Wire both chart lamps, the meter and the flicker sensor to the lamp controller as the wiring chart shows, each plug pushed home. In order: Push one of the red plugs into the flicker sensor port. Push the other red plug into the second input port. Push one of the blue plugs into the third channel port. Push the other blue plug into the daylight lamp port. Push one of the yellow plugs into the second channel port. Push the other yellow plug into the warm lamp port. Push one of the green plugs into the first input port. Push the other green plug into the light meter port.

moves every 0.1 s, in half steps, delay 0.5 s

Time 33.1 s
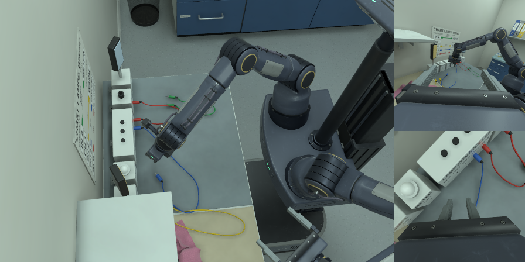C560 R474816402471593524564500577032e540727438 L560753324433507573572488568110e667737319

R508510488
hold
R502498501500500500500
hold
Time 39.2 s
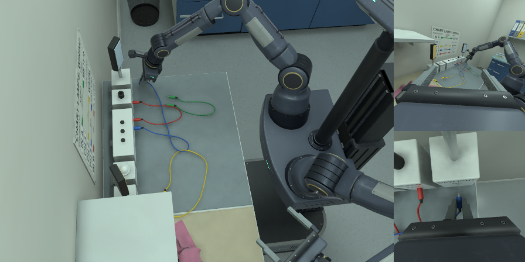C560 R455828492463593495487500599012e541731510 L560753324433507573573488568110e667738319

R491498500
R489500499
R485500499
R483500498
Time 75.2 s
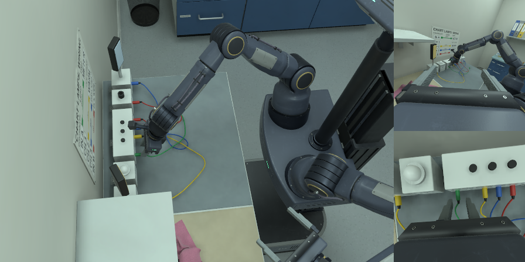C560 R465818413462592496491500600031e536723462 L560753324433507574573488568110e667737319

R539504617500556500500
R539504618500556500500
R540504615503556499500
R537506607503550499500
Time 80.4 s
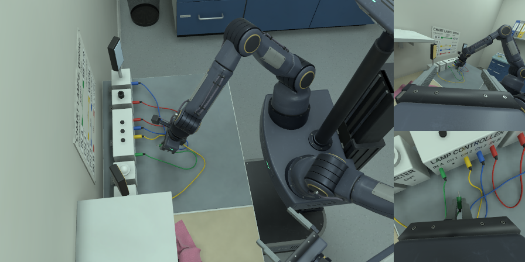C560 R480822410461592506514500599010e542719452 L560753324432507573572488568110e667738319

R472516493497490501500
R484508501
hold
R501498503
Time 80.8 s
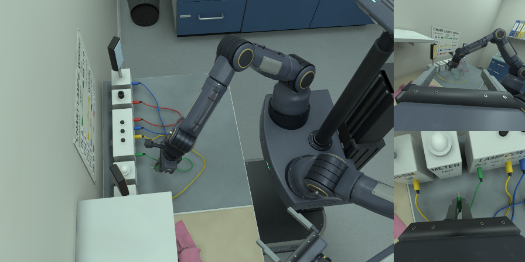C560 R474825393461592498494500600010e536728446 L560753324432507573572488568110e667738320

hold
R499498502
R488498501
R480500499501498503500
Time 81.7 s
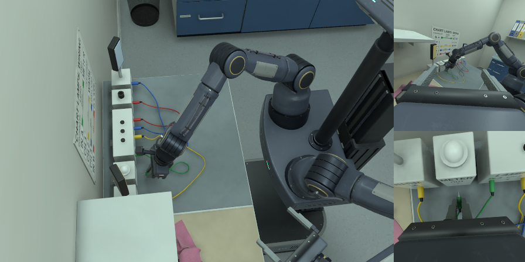C560 R468828391461592495488501599010e532733446 L560753324433507573573488568110e667738319

R488498501
R488498501e490514506
R487498500e490514506
R485498499e493512501
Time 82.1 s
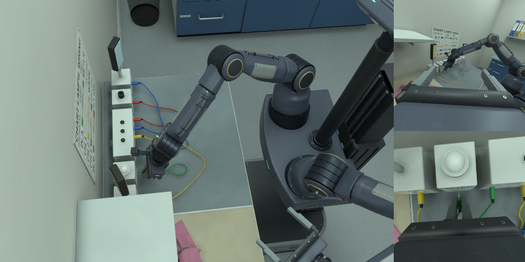C560 R464828390460592495487500599010e531735445 L560753324433507573573488568110e667738319

R485498499e495510497
R482498500e495510497
R479498499e495512497
Re496508498
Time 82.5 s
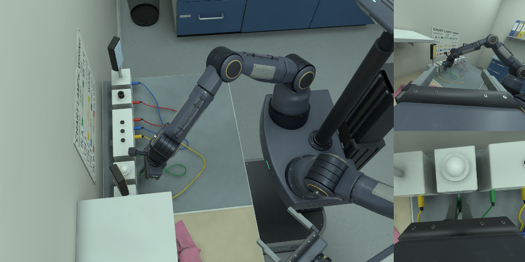C560 R463828390461592495487500599010e530737446 L560753324433507573573488568110e667738319

hold
R495498502
R504498502
R505498503
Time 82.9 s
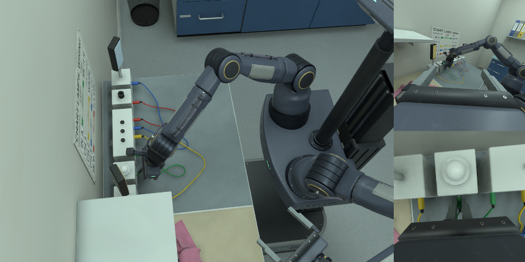C560 R461828390462592495487500599010e529739446 L560753324433507573573488568110e667738319

hold
hold
hold
R504498502498500499522
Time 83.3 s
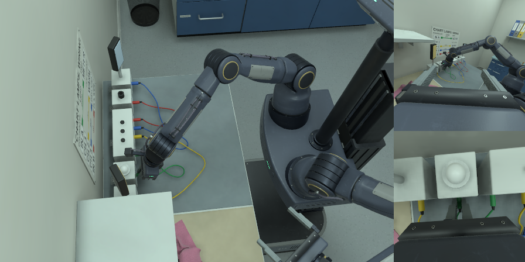C560 R461828390461592495487500599010e529738446 L560753324433507573573488568110e667737319

hold
hold
hold
hold
hold
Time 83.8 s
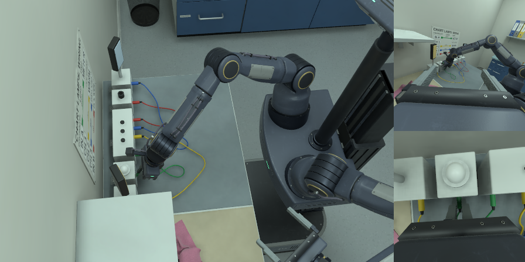C560 R461828390460592494487500599010e529738446 L560753324433507573573488568110e667737319

hold
hold
R512478503502500501500
R522456506
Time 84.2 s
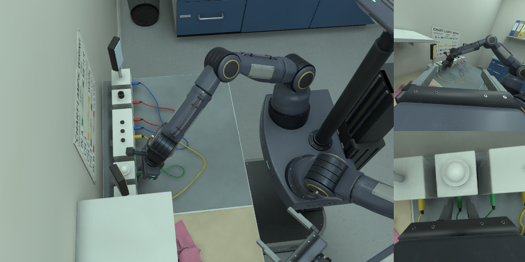C560 R461828390460592494487501599032e529738446 L560753324433507573573488568110e667737319

R541436515
R558434528499500502500
R577442544500500504500
R589454554499500506500
R592462558498502508500
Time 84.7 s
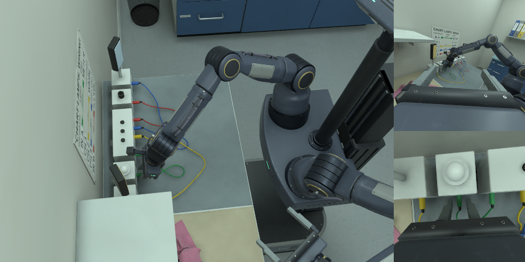C560 R463824390460592495487500599032e531734447 L560753324433507574573488568110e667737319

R589466556499502506500
R579470549500502504500
R564476542500500504500
R547484531
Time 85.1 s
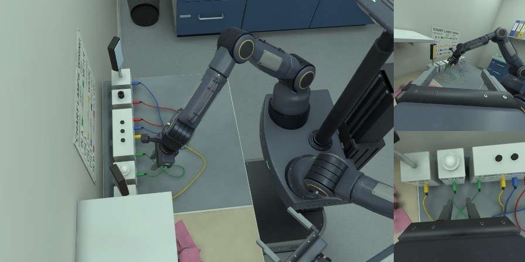C560 R478812398457590494487500599032e542718455 L560753324433507574573488568110e667737319

R532488522501500503500
R518494513
hold
R502498501
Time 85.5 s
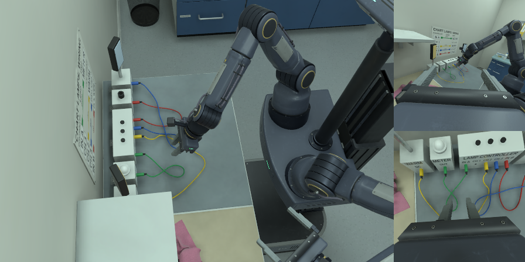C560 R494806408453588494488500599032e556706462 L560753324433507574573488568110e667737319

hold
hold
hold
hold
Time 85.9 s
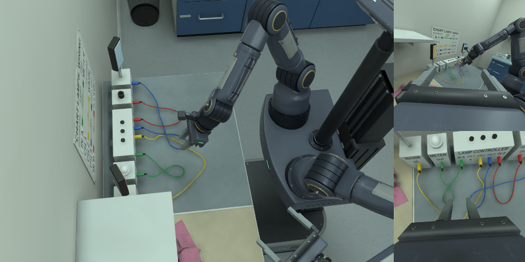C560 R498805410452587494488500599032e559703464 L560753324433507574573488568110e667737319

hold
hold
hold
hold
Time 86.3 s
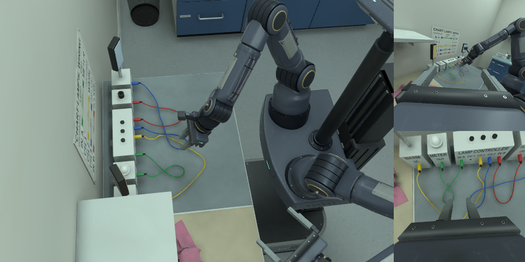C560 R498804410452587494488500599032e559703464 L560753324433507573573488568110e667737319

hold
hold
hold
hold
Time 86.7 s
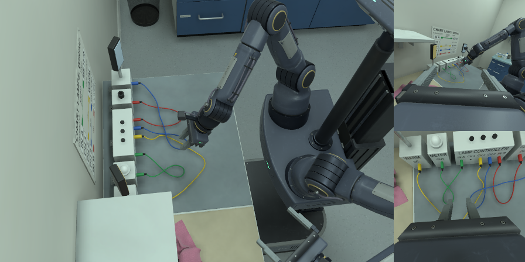C560 R498804410452588494488500599032e559703464 L560753324433507573573488568110e667737319

done
